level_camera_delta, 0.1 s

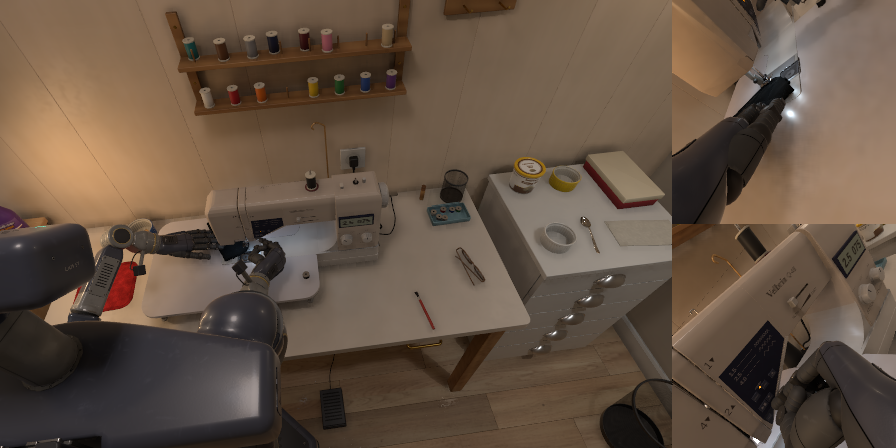R -242 836 637, -47 24 85, 88 1 48, 0, tips 21 44 80, 17 47 124, 6 43 74, -10 40 66, -22 38 60. L -478 952 656, 12 99 11, -91 15 -38, 30, tips 56 -104 74, 27 -144 97, 4 -155 101, -18 -145 98, -40 -123 85. Base. Camera 1749, -3 77 64, 100 4 0

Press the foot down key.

R500500500t500500500i500501500m500500500r500500500l500500500 L502502489499493501498t500500500i500500500m502503503r500500500l500500500 B500500500
